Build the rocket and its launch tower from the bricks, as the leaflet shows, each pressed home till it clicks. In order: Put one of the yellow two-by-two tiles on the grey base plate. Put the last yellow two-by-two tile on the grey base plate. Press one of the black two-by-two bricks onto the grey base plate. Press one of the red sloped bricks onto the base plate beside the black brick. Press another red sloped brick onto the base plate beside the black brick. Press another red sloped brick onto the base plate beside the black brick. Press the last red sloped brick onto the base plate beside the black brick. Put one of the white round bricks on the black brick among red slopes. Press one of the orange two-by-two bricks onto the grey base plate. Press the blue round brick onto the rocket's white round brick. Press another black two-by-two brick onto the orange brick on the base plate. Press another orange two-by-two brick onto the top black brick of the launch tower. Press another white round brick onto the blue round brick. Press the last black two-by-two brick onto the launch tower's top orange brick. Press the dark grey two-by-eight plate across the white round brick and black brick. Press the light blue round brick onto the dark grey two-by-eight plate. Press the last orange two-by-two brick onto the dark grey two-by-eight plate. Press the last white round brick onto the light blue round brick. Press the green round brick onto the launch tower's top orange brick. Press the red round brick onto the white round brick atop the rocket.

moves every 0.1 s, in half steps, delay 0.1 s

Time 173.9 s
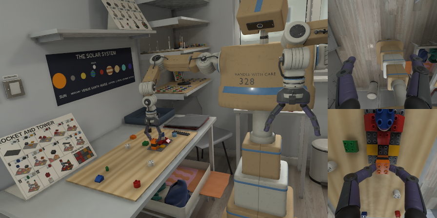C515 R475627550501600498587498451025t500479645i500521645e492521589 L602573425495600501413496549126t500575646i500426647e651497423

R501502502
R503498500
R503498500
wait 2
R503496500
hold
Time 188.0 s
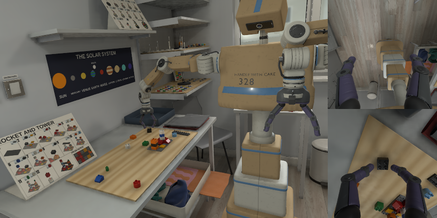C515 R462634625502600500600498497040t500472646i500528647e503528604 L601573425495600501413496549126t500575646i500426647e651497423

R509518498e510564497
R512512493499500498500e505554496
R511504494e499532496
R508500497499500498500e498514491
hold
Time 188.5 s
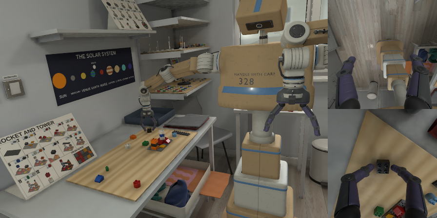C515 R463637625502600500600498497040t500472646i500528647e506539604 L602573425495600501413496549126t500575646i500426647e651497423

Rt500505500i500495500
Rt500512500i500488500
Rt500512500i500488500
Rt500505500
Rt500503498i500494497
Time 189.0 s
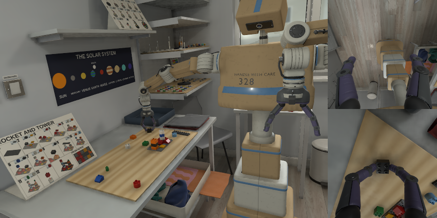C515 R463637625503600500600497496027t500479647i500523648e505539604 L602573425495600501413496549126t500575646i500426647e651497423

Rt500508496i500487495
Rt500512495i500484493
hold
Rt500512496i500483494
hold
Rt500512496
hold
hold
R504494499
R505494496
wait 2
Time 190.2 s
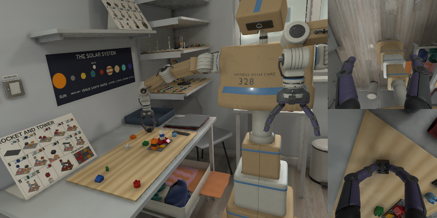C515 R463637624503600499600497496026t500479646i500522646e505539604 L602573425496600501413496549126t500575646i500426647e651497423

hold
R507478492
R510460477
R517452444500506500500
R522452410500514500500
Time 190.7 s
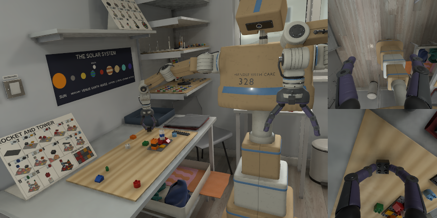C515 R464633621503600500600497496026t500479646i500522646e510535609 L602573425496600501413496549126t500575646i500426647e651497423

R521454390500520500500e519470518
R522460382499522498500e496464501
R526466376499526498500e483466491
R526470379497528500500e475474484
R527470381497528500500e466476473 Le497500502
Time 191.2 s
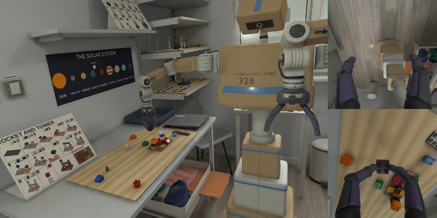C515 R468624595502600500598498480026t500479646i500522646e512528611 L602573425496600501413496549126t500575646i500426647e651497423

R525468379496526498500e456476463 Le497500502
R526468376498526497500e451478452
R525468379499524498500e447484445 Le497498502
R522476392499520498500e452492444
R519488407499516498500
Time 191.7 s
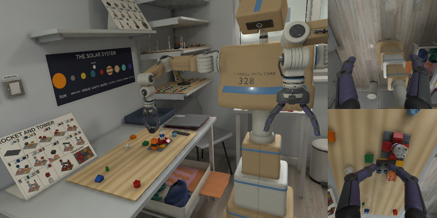C515 R473616564502600499591498458026t500479646i500522646e502523603 L602573425496600501413496549126t500575646i500426647e651496423

R513506445499510498500
R508518474
R505514494
hold
hold
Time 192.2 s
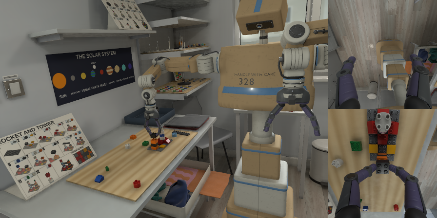C515 R476618551502600499587497451026t500479646i500522646e495524594 L602573425496600501413496549126t500575646i500426647e651496423

hold
R500502500t500517494i500476491
R497508500t500518493i500474490
R498508501t500518493i500474489
R501504502
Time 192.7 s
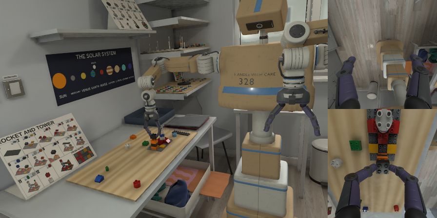C515 R475619550503600498587497451026t500479646i500522646e495524594 L602573425496600501413496549126t500575646i500426647e651496423

hold
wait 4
R501496502
hold
hold
hold
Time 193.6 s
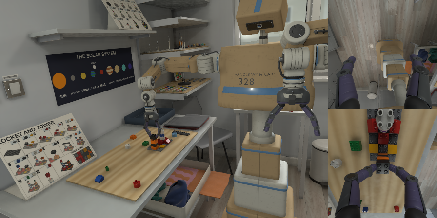C515 R475620551502600498587497451026t500479646i500522646e495524593 L602573425496600501413496549126t500575646i500426647e651496423

R504498502
R504500502502500499500
R504502502
R503502500
R503504500
R503506500
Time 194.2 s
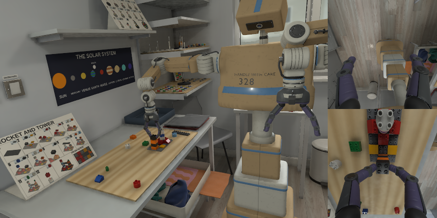C515 R475621551503600499587497451025t500480646i500522646e494524593 L602573425496600501413496549126t500575646i500426647e651496423

R503508500
R503512500
R503514500
R503516500
hold
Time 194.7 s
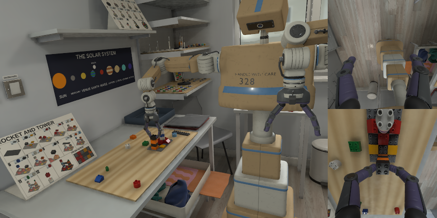C515 R475622551503600499587497451025t500480645i500521645e494524592 L602573425495600501413496549126t500575646i500426647e651496423

R503512500
R503506500
R503502500
R503502500
R503502500
hold
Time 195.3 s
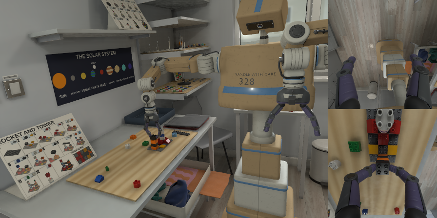C515 R475622551503600499587497451025t500479646i500521645e494524592 L602573425496600501413496549126t500575646i500426647e651497423

hold
R503498500
R503494500
R503494500
R503492500
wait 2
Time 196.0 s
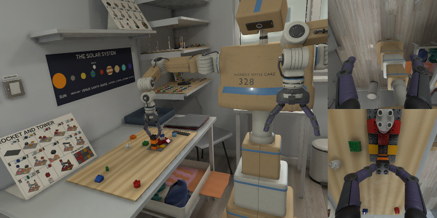C515 R475621551503600499587497451026t500479646i500521645e494524593 L601573425496600501413496549126t500575646i500426647e651496423

hold
R503498500503500500500
R503498498504502499500
hold
hold
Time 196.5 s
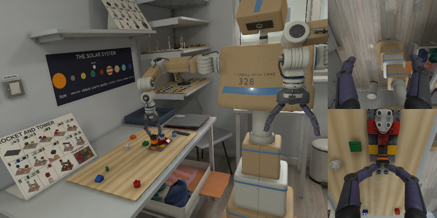C515 R475621550504600501587497450026t500479646i500521645e493525591 L602573425496600501413496549126t500575646i500426647e651496423

hold
R502498503500498500500
R501500502502498499500
hold
R503500500
R504502502
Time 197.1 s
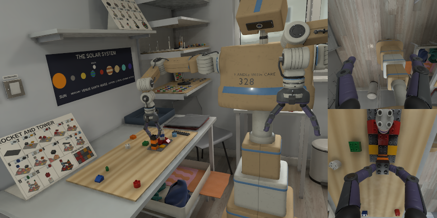C515 R475621551504600502587497451026t500479646i500521645e493525591 L602573425496600501413496549126t500575646i500426647e651496423

R504506502
R503508500
R503510500
R503512500
R504512502
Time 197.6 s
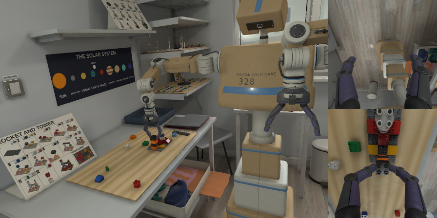C515 R475622550504600502587497451025t500479646i500521645e493525590 L602573425495600501413496549126t500575646i500426647e651496423

hold
hold
R503504500
R501498502
hold
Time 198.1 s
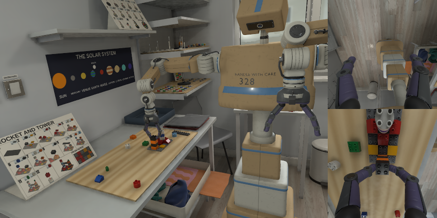C515 R475623551504600502587497451025t500479646i500521645e493525590 L602573425496600501413496549126t500575646i500426647e651497423

hold
R504500502
hold
R503496500
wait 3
Rt500516494i500478492
Rt500507498i500490498
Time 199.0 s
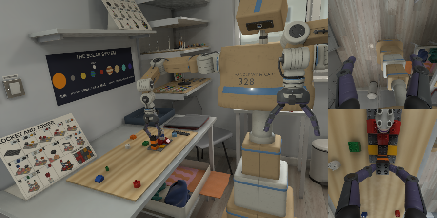C515 R475622551504600502587497451027t500478646i500522646e493525590 L602573425495600501413496549126t500575646i500426647e651496423

Rt500499500i500501500
Rt500497500i500503500
Rt500496500i500504500
hold
Rt500497500i500501500
Ri500501501
hold
Ri500501501
Ri500501500
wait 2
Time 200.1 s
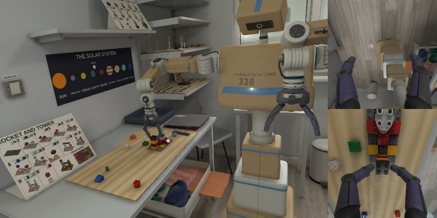C515 R475622551504600502587497451037t500473646i500527647e493525590 L602573425496600501413496549126t500575646i500426647e651496423

R505478506t500499500i500501500
R512460516498502501500
R534456544498508501500
R557466574498516501500
R572476593498524501500
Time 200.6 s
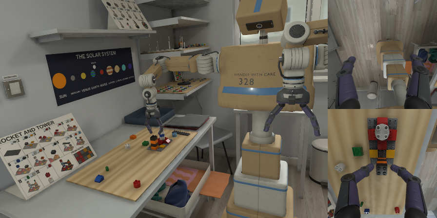C515 R479616556503600501585498448039t500472646i500527647e497523596 L601573425496600501413496549126t500575646i500426647e651496423

R576486598497528500500
R575492601497528500500
R577496603497528500500
R576506598498528501500
R571520589498528501500
